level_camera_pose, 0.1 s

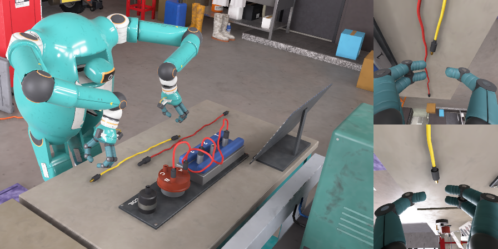R -237 858 1309, -25 91 -33, 81 1 -59, 33, tips 0 -26 129, 12 24 131, -12 24 130. L 29 824 1658, 20 96 22, -80 3 60, 33, tips 0 26 129, 12 -24 131, -12 -24 131. Base. Camera 922, 4 45 89, 100 -10 0
R441715577475591467581501441033t500500500i500500500m500500500 L507706665520596522420503560033t500500500i500500500m500500500 B500500500

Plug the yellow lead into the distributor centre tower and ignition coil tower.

R441715577476591467581501441033t500501500 L506713668523592532419500558033i500499500
